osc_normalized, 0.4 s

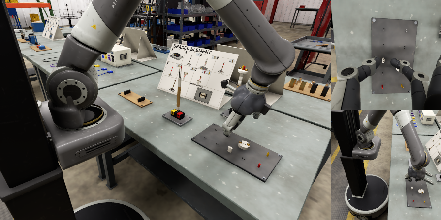R 502 -251 111, 4 27 -96, 99 8 7, 21, tips 0 -23 176, 30 122 159, 0 21 178, -30 124 157. Camera -52 -535 504, 56 66 -50, 77 -64 2

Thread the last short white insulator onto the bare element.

[-0.010, -0.088, -0.329, 0.000, 0.000, 0.000, 0.72, 0.000, 0.000, 0.000, 0.000, 0.000, 0.000, 0.000, 0.000, 0.000, 0.000, 0.000, 0.000]
